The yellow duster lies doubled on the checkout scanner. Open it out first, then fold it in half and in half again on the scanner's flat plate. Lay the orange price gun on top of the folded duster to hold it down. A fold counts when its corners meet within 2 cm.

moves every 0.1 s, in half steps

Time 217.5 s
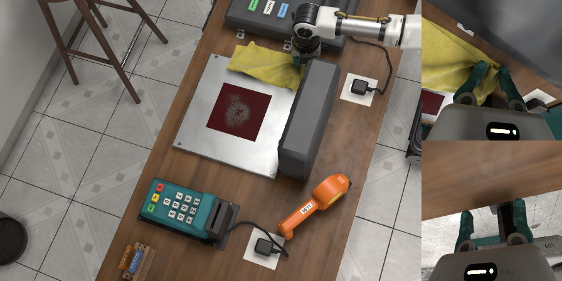C568 R596803473500600500538500593072e664713484 L516812423498600501600502493020e595761407

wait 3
L504494502
L504490504
L504488506502500502500
L507488507
L506490503
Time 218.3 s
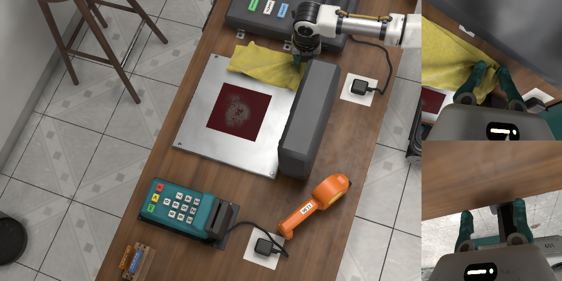C568 R596803473500600500538500593072e664713484 L516811424497600502600503493020e595760406

hold
hold
hold
L502498502500500500480
hold
L502498502
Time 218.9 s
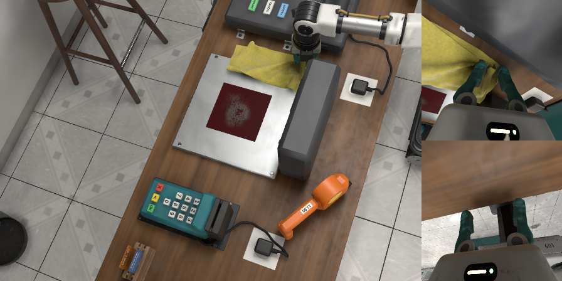C568 R596803473500600500538500593072e664713484 L516810424497600502600503493020e595760407

L500496502
hold
hold
L504498502
hold
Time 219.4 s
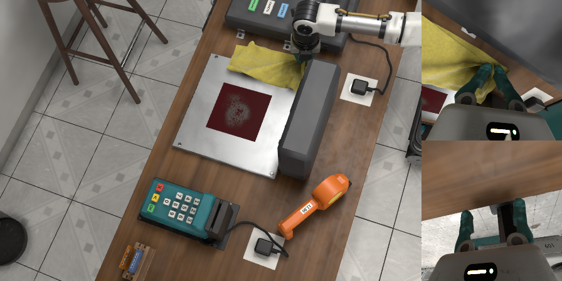C568 R596803473500600500538500593072e664713484 L516810424497600502600503493002e595761409

hold
hold
hold
hold
hold
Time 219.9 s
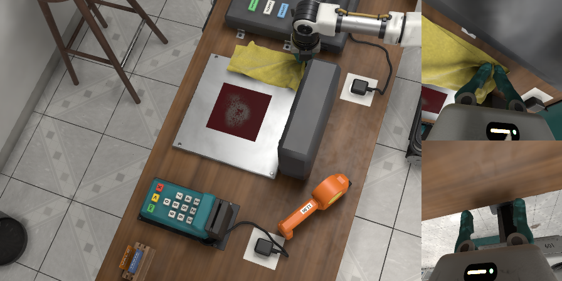C568 R596803473500600500538500593072e664713484 L516810424497600502600503493002e595761409

hold
hold
hold
hold
hold
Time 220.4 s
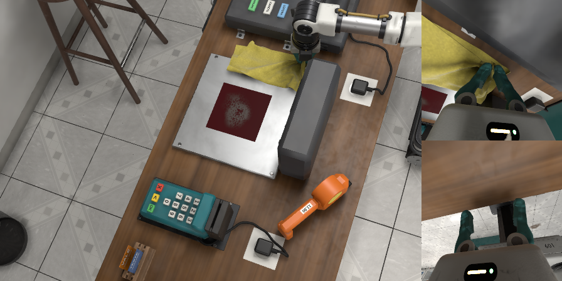C568 R596803473500600500538500593072e664713484 L516810424497600502600503493002e595761409

hold
hold
hold
hold
hold
hold
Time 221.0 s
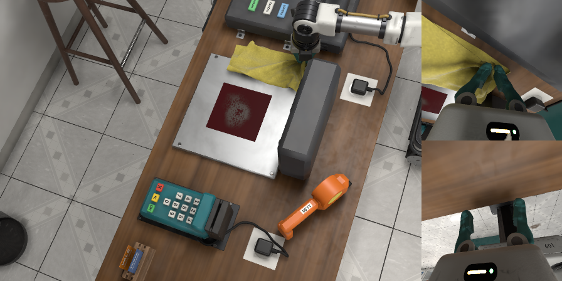C568 R596803473500600500538500593072e664713484 L516810424497600502600503493002e595761409

hold
hold
hold
hold
hold
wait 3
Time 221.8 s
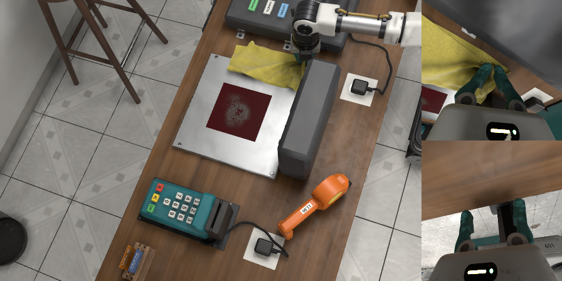C568 R596803473500600500538500593072e664713484 L516810424497600502600503493002e595761409

hold
hold
hold
hold
hold
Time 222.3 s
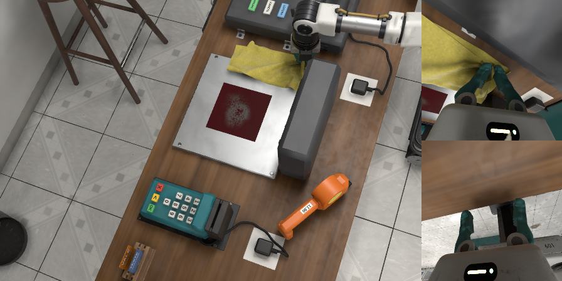C568 R596803473500600500538500593072e664713484 L516810424497600502600503493002e595761409

hold
hold
hold
hold
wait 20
L506492499
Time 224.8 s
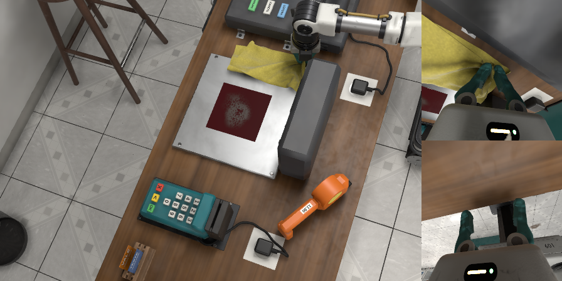C568 R596803473500600500538500593072e664713484 L516810424497600502600503493002e595761409

L506488501
L508482501
L512482501
L518482496498500496500
L522486494497500490500
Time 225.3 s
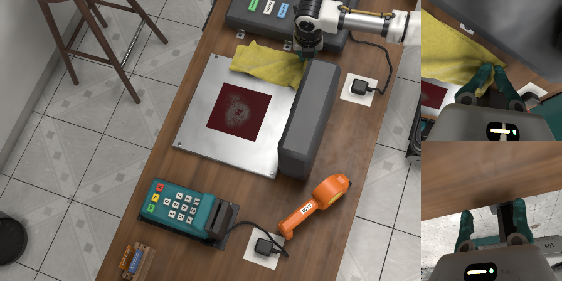C568 R596803473500600500538500593072e664713484 L518806424499600501600501493002e596758406

L526492494495500488500
L526496496495500488500
L524496496495500488500
L520498496497500490500
hold
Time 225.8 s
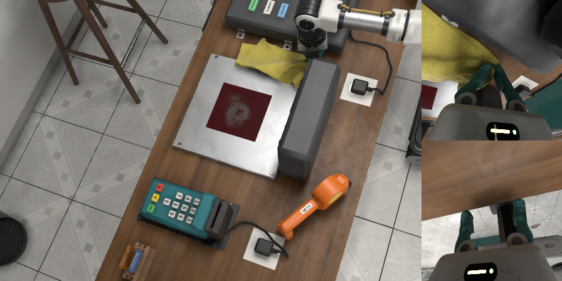C568 R596803473500600500538500593072e664713484 L522806422508600498599492493002e596758407

hold
hold
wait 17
L506502501
L506508501498500498500
L504510500
